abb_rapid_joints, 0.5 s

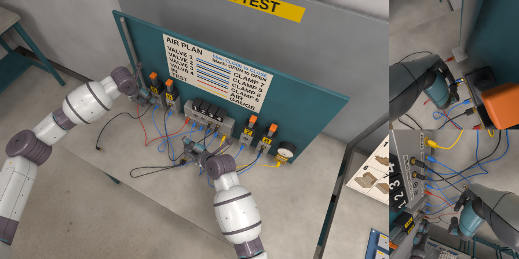R joints 96 40 -62 94 99 -58 143, 830 3 978, 21 98 -4, 0 -4 -100, 8, tips 24 38 133, 26 78 135, 9 54 93. L joints 109 36 -66 67 71 -90 127, 955 254 930, 24 -62 -75, 2 -76 64, 0, tips 25 -43 133, 27 -70 135, 9 -56 78. Torso joints 374. Base. Camera 467 -288 1949, 40 25 -88, 48 -87 -3
T_ROB_R: MoveAbsJ [95.9,40.2,-61.6,93.6,99.0,-58.4,143.3], vmax, fine, tool0;
T_ROB_R: g_MoveTo 8.0;
T_ROB_R: Set_thumb [24.1,37.8,133.2];
T_ROB_R: Set_index [26.4,78.4,135.3];
T_ROB_R: Set_middle [8.9,54.0,92.6];
T_ROB_L: MoveAbsJ [108.6,36.4,-66.5,67.4,71.3,-90.2,126.9], vmax, fine, tool0;
T_ROB_L: g_MoveTo 0.0;
T_ROB_L: Set_thumb [24.8,-43.4,133.3];
T_ROB_L: Set_index [27.1,-70.1,135.5];
T_ROB_L: Set_middle [8.9,-56.1,78.1];
Set_torso [373.6];
Set_base [0.0,0.0,0.0];

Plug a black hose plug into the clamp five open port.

T_ROB_R: MoveAbsJ [95.9,40.2,-61.6,93.5,99.0,-58.4,143.3], vmax, fine, tool0;
T_ROB_R: g_MoveTo 7.8;
T_ROB_R: Set_thumb [24.1,38.0,133.2];
T_ROB_R: Set_index [26.4,78.3,135.3];
T_ROB_R: Set_middle [8.9,54.0,92.7];
T_ROB_L: MoveAbsJ [108.9,35.3,-66.4,65.0,70.9,-89.8,125.6], vmax, fine, tool0;
T_ROB_L: g_MoveTo 0.4;
T_ROB_L: Set_thumb [25.4,-47.2,131.9];
T_ROB_L: Set_index [28.1,-65.1,132.5];
T_ROB_L: Set_middle [8.9,-56.2,78.0];
Set_base [-0.1,0.0,0.0];
